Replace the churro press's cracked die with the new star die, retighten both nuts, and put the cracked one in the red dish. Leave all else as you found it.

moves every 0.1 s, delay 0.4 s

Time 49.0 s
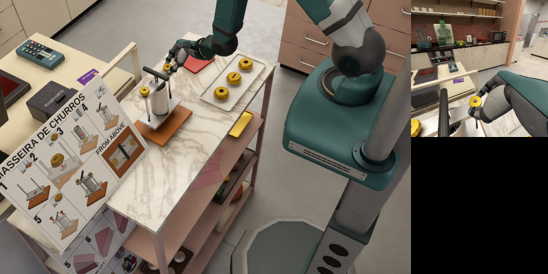C552 R474730503440578482475503597012t516527624i515566625m507543566e532605474

R497499500505489489500
R497499500505488489500
R497499500506487490500
R497499500507487490500
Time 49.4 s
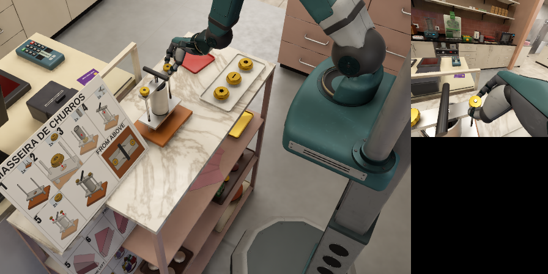C552 R474730503453586480464502593013t516527624i515566625m507544564e534602472

R497499499507486490500
R497499499507485491500
R497499499508485491500
R498499499508485492500
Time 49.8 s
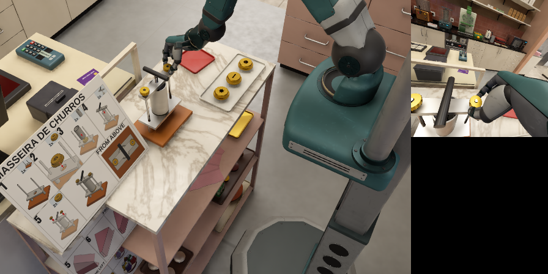C552 R473730503470593481449501586013t516527624i515566625m507544565e535600471

R498499499508486493500
R498500499507487494500
R498500499507487495500t499506499
R499500499507488495500
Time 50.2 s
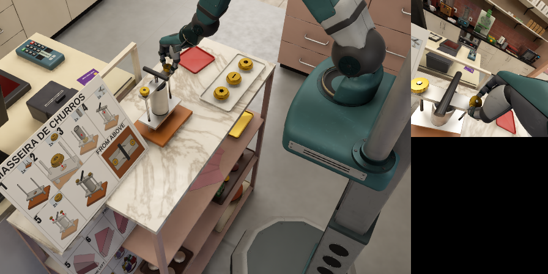C552 R473730503486598486432501574013t516527624i515566625m507544565e536600470

R499500499506490496500
R499500499504493497500t499503499i500498499
Rt500500499i500499500
R500500500501499500500t500498500i500502500
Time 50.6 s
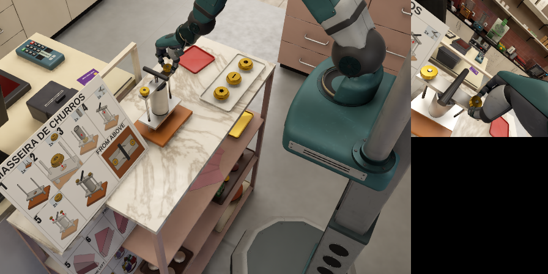C552 R473730503496600495420500560013t516527624i515566625m507544565e535599469

Rt500496500i500504500
Rt500490500i500511500m500500502
Rt499478500i500522500m500499505
Rt499478500i500523500m500500506
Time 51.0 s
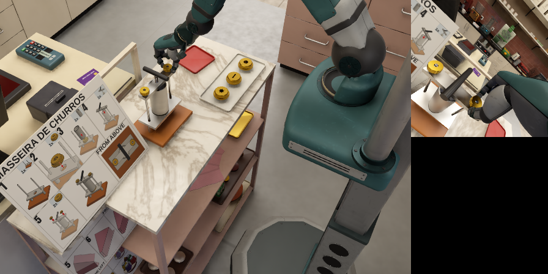C552 R473730503500600500415500553014t516526624i515566625m507544565e535599469

Rm499500506
Rm499500505
hold
hold
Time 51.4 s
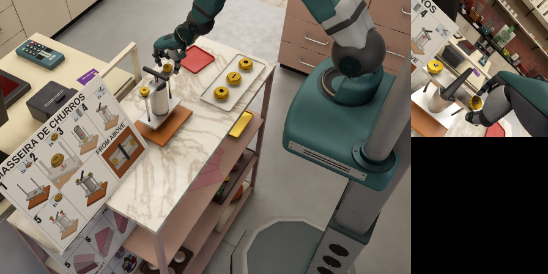C552 R473730503499600500415499553036t516512625i515582626m507544568e535599469

hold
R502500498
R506499495
R510499493
R511499493
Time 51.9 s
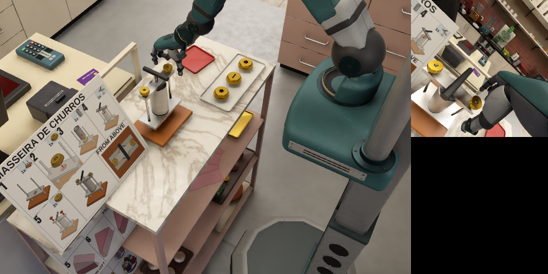C552 R473730503499600500415499553053t515500624i515593625m506544574e535599469

R509500495
R505500497
hold
hold
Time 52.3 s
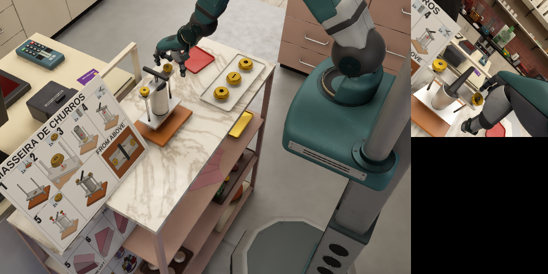C552 R476729501499600500415499553053t515500624i515593625m506544574e536598468

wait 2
R502500499
R504500497
R503500494500499500500
R501499491500498500500
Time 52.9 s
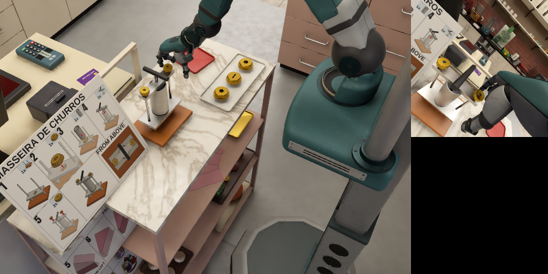C552 R477729499499600500415499553053t515500624i515593625m506544574e537597468

R501499489500498500500
R502500488500498500500
R505500488i500496501
R508499490i500496501
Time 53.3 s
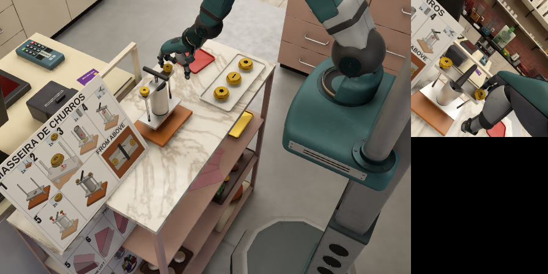C552 R478729498499600500415499552054t515500624i515595625m506544574e537597467

R510500493i500494501
R512500496
R512500499i499493501
R512500502500502500500i499494501
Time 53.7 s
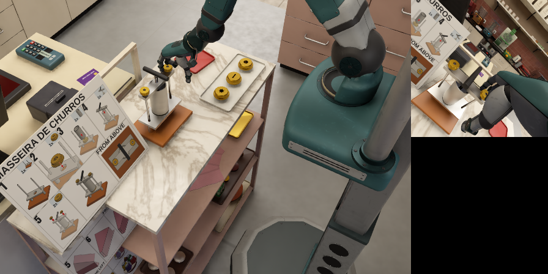C552 R479729494499600500413499550055t515500624i515597625m506544574e537596465

R511500506500503500500
R511500510500503500500i498498500
R508500511500503499500i499502499
R504500510500503499500i500504499
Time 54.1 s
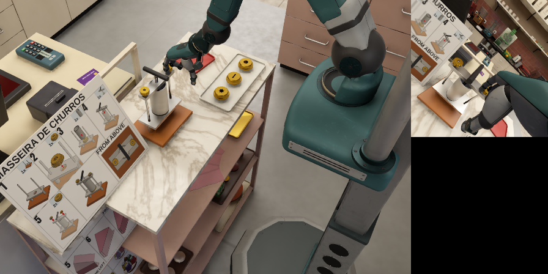C552 R483729492499600501413499550052t515500624i516592626m506544574e538595465

R500500511500503500500
R497500512i500505499
R495500511500501500500i500506499
R492500510
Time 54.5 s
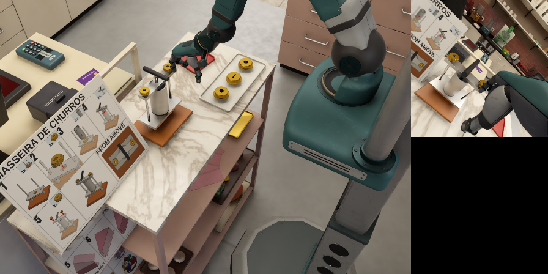C552 R487729495500600500415500553051t515500624i515589626m506544574e540594466

R489500508i500508499
R487500505i501508499
R487500502500499500500
R488500498500498500500
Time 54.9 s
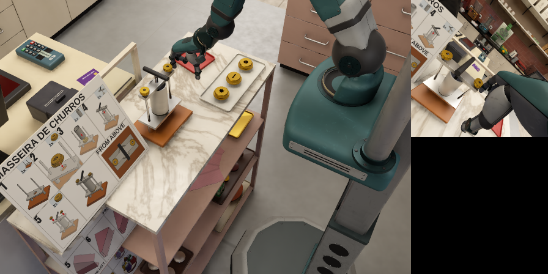C552 R486729499500600500417500555051t515500624i515589625m506544574e540595468

R490499495500498500500i500498501
R493499494500498500500i500496501
R495499496
hold
